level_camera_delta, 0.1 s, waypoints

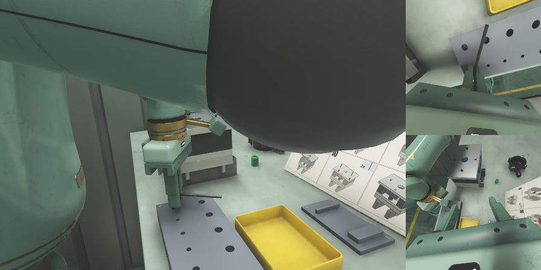R 128 39 419, -41 70 58, 81 0 58, 70. L -67 232 400, 0 100 0, -22 0 -98, 4. Base. Camera 287, -2 27 96, 100 7 0

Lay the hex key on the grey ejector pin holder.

R500501499 L500503500500499500496 B500500500
